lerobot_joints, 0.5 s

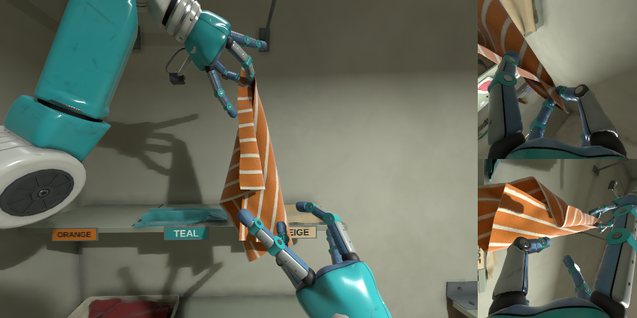R joints -10 1 -34 113 21 19 -5, 409 -63 1237, 80 29 53, -31 -55 78, 31, tips 0 -22 123, 96 0 108, 0 22 123, -96 0 109. L joints 69 13 -10 111 46 -94 -81, 496 5 1485, 60 -69 -40, 79 61 12, 0, tips 0 5 121, 75 0 122, 0 -3 119, -83 0 119. Torso joints 673. Base. Head 3 2. Camera 167 5 1337, 100 5 -4, 5 -100 0
{"right_j1.pos": -9.8, "right_j2.pos": 0.7, "right_j3.pos": -34.1, "right_j4.pos": 113.1, "right_j5.pos": 20.9, "right_j6.pos": 19.1, "right_j7.pos": -5.2, "right_grip.pos": 25, "right_thumb_x.pos": 0.0, "right_thumb_y.pos": -22.3, "right_thumb_z.pos": 122.9, "right_index_x.pos": 96.3, "right_index_y.pos": 0.0, "right_index_z.pos": 108.4, "right_middle_x.pos": 0.0, "right_middle_y.pos": 22.3, "right_middle_z.pos": 122.7, "right_ring_x.pos": -96.0, "right_ring_y.pos": 0.0, "right_ring_z.pos": 108.7, "left_j1.pos": 68.6, "left_j2.pos": 12.9, "left_j3.pos": -9.9, "left_j4.pos": 110.5, "left_j5.pos": 45.7, "left_j6.pos": -94.3, "left_j7.pos": -81.3, "left_grip.pos": 0, "left_thumb_x.pos": 0.0, "left_thumb_y.pos": 5.3, "left_thumb_z.pos": 120.6, "left_index_x.pos": 75.4, "left_index_y.pos": 0.0, "left_index_z.pos": 121.8, "left_middle_x.pos": 0.0, "left_middle_y.pos": -3.0, "left_middle_z.pos": 118.5, "left_ring_x.pos": -82.5, "left_ring_y.pos": 0.0, "left_ring_z.pos": 119.1, "t1.pos": 672.9, "forward.pos": 0.0, "left.pos": 0.0, "turn_left.pos": 0.0, "pan.pos": 3.0, "tilt.pos": 2.1}

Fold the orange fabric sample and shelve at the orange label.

{"right_j1.pos": -8.1, "right_j2.pos": -3.2, "right_j3.pos": -36.8, "right_j4.pos": 106.3, "right_j5.pos": 23.9, "right_j6.pos": 29.8, "right_j7.pos": -16.1, "right_grip.pos": 21, "right_thumb_x.pos": 0.0, "right_thumb_y.pos": -18.9, "right_thumb_z.pos": 121.8, "right_index_x.pos": 95.3, "right_index_y.pos": 0.0, "right_index_z.pos": 109.4, "right_middle_x.pos": 0.0, "right_middle_y.pos": 18.0, "right_middle_z.pos": 121.6, "right_ring_x.pos": -95.0, "right_ring_y.pos": 0.0, "right_ring_z.pos": 108.7, "left_j1.pos": 69.4, "left_j2.pos": 11.8, "left_j3.pos": -11.3, "left_j4.pos": 108.3, "left_j5.pos": 44.3, "left_j6.pos": -92.6, "left_j7.pos": -81.4, "left_grip.pos": 0, "left_thumb_x.pos": 0.0, "left_thumb_y.pos": -16.9, "left_thumb_z.pos": 102.2, "left_index_x.pos": 75.5, "left_index_y.pos": 0.0, "left_index_z.pos": 122.3, "left_middle_x.pos": 0.0, "left_middle_y.pos": 24.7, "left_middle_z.pos": 91.9, "left_ring_x.pos": -84.0, "left_ring_y.pos": 0.0, "left_ring_z.pos": 117.5, "t1.pos": 674.4, "forward.pos": -0.1, "left.pos": 0.0, "turn_left.pos": 0.0, "pan.pos": 3.0, "tilt.pos": 2.2}
